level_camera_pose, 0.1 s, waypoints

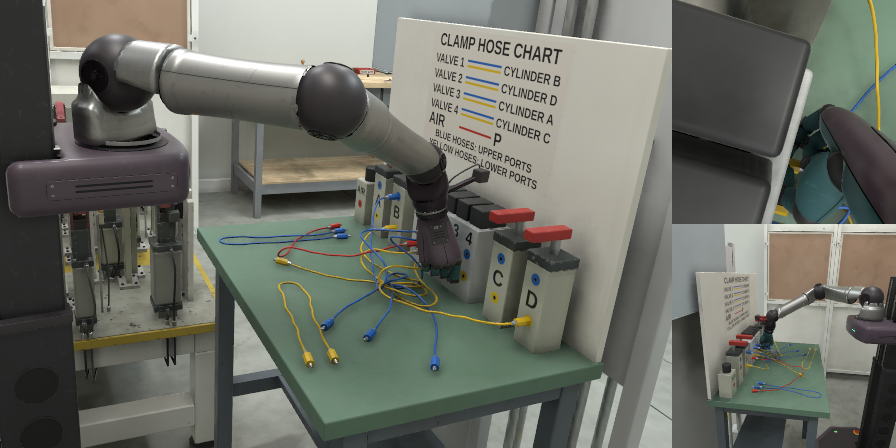R 252 490 1170, 16 78 61, 23 57 -79, 0, tips 13 36 105, 18 58 109, 6 45 63, -10 43 56, -22 42 51. Base. Camera 1393, 2 33 94, 100 -7 0
R563622543516578561523557421000t500500500i500500500m500500500r500500500l500500500 B500500500

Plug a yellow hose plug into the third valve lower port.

R563622543517577561525557422000t501503498i501496498r501500500l501500500 B501500500
